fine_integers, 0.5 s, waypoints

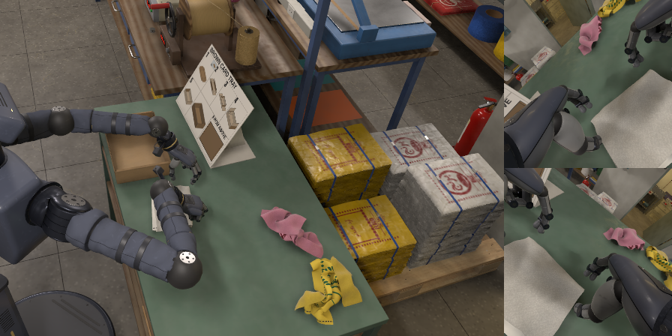R 434 -350 903, 2 11 -99, 81 -58 -5, 52, tips 15 13 124, 23 80 125, 7 80 125, -10 41 66, -21 39 60. L 563 -237 903, -14 -2 -99, -48 88 5, 52, tips 15 -13 124, 24 -80 125, 6 -80 125, -10 -40 66, -22 -39 60. Base. Camera -463 -956 2270, 64 29 -72, 51 -85 11
43405,-34971,90293,-27125,-13956,-986,5224,1492,1309,12444,2344,8034,12526,653,8032,12550,-967,4058,6561,-2098,3866,5991,56326,-23698,90271,7429,-29044,-268,5223,1501,-1301,12420,2375,-8035,12518,602,-8014,12545,-1000,-4048,6588,-2172,-3943,5962,0,0,0

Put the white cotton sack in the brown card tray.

43671,-33914,85890,-27688,-13335,-1920,5232,1503,1287,12444,2341,8005,12593,651,8038,12546,-970,4062,6557,-2073,3860,5997,56188,-24702,85855,6932,-29290,564,5221,1507,-1337,12418,2374,-8044,12516,600,-8020,12541,-1001,-4047,6594,-2151,-3946,5972,1,0,-2
